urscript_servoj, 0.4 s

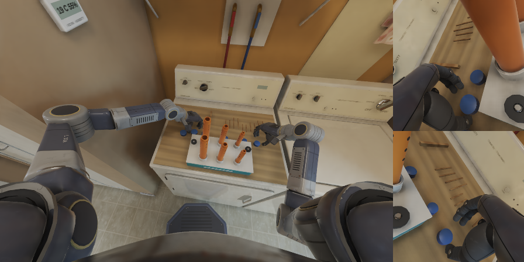R joints 70 23 -48 99 40 -83 -35, 462 -333 980, 0 0 -100, 94 35 0, 42, tips 15 18 124, 23 75 125, 6 75 125, -10 40 66, -21 39 60. L joints 26 76 -107 77 80 -34 0, 538 13 966, 0 1 -100, -58 82 1, 47, tips 15 -16 125, 24 -78 126, 7 -78 126, -10 -40 66, -21 -39 60. Torso joints 714. Base. Head 0 55. Camera 106 -1 1565, 57 0 -82, 0 -100 0
servoj([1.2241, 0.3956, -0.8308, 1.7194, 0.7008, -1.4508, -0.6074]) # right
rq_move(144) # right
set_thumb([0.015, 0.018, 0.124]) # right
set_index([0.023, 0.075, 0.125]) # right
set_middle([0.006, 0.075, 0.125]) # right
set_ring([-0.010, 0.040, 0.066]) # right
set_little([-0.021, 0.039, 0.060]) # right
servoj([0.4584, 1.3340, -1.8642, 1.3479, 1.3918, -0.5987, -0.0004]) # left
rq_move(130) # left
set_thumb([0.015, -0.016, 0.125]) # left
set_index([0.024, -0.078, 0.126]) # left
set_middle([0.007, -0.078, 0.126]) # left
set_ring([-0.010, -0.040, 0.066]) # left
set_little([-0.021, -0.039, 0.060]) # left
set_torso([0.714])
set_base([0.000, 0.000, 0.0000])
set_head([0.0000, 0.9594])

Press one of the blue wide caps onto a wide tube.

rq_move(145) # right
set_thumb([0.015, 0.019, 0.124]) # right
set_ring([-0.010, 0.040, 0.065]) # right
servoj([0.4421, 1.2905, -1.8954, 1.3029, 1.3762, -0.5513, -0.0151]) # left
rq_move(134) # left
set_thumb([0.015, -0.018, 0.125]) # left
set_index([0.024, -0.076, 0.126]) # left
set_middle([0.007, -0.077, 0.126]) # left
set_little([-0.021, -0.039, 0.059]) # left
set_base([0.000, 0.000, -0.0001])
set_head([-0.0020, 0.9589])
